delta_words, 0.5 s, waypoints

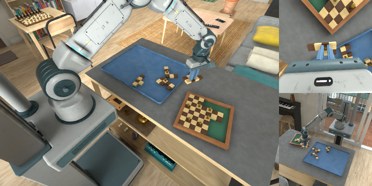R 277 544 595, 0 100 0, -92 0 -38, 10. Base. Camera 637, -2 74 67, 100 3 0

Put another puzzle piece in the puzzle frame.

R right 49 near 100 cw 34 close 10 B500500500
